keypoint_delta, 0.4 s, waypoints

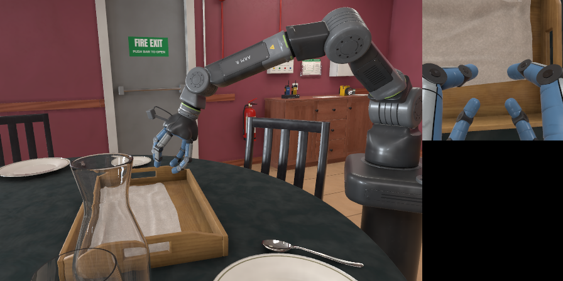R -135 236 821, -44 90 -2, 46 25 85, 56, tips 0 -36 147, 36 0 146, 0 36 146, -36 0 147. Camera 347, 0 21 98, 100 2 0

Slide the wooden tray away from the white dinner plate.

R599498427486475469482499473t500500500i500500500m500500500r500500500
